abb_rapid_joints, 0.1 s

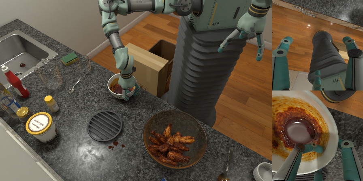R joints 27 98 -62 113 -113 63 152, 279 -537 28, 4 2 -100, 87 50 4, 28, tips 0 7 128, 26 17 145, -22 17 146. L joints 116 3 -82 94 -104 120 -36, 377 -71 371, 0 0 -100, 0 -100 0, 142, tips 0 82 147, 71 -41 147, -71 -41 147. Torso joints 480. Camera 954 -560 885, -63 6 -77, 13 99 -3
T_ROB_R: MoveAbsJ [27.4,98.2,-61.5,112.5,-113.3,62.7,151.6], vmax, fine, tool0;
T_ROB_R: g_MoveTo 28.3;
T_ROB_R: Set_thumb [0.0,7.4,128.4];
T_ROB_R: Set_index [25.7,16.7,145.5];
T_ROB_R: Set_middle [-22.5,17.4,146.0];
T_ROB_L: MoveAbsJ [116.3,3.5,-81.9,94.2,-103.6,119.6,-36.3], vmax, fine, tool0;
T_ROB_L: g_MoveTo 142.1;
T_ROB_L: Set_thumb [0.0,82.0,146.6];
T_ROB_L: Set_index [71.1,-41.0,146.5];
T_ROB_L: Set_middle [-71.1,-41.0,146.5];
Set_torso [480.0];

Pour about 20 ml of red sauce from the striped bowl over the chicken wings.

T_ROB_R: MoveAbsJ [27.5,98.2,-61.3,112.6,-113.4,63.0,151.7], vmax, fine, tool0;
T_ROB_R: g_MoveTo 43.7;
T_ROB_R: Set_thumb [0.0,21.3,115.8];
T_ROB_R: Set_index [30.6,15.2,148.0];
T_ROB_R: Set_middle [-34.0,14.9,147.0];
